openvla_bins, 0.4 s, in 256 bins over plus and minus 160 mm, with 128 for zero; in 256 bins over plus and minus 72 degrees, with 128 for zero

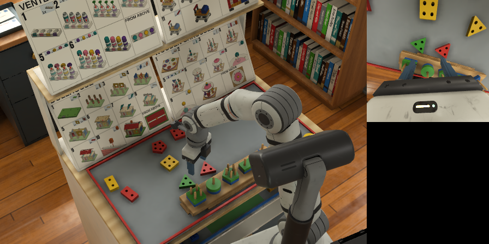R 47 143 1690, 4 67 74, 54 -63 55, 66. Base. Camera 2299, -3 -67 -74

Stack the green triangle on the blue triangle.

97 160 149 129 146 148 153 128 128 128
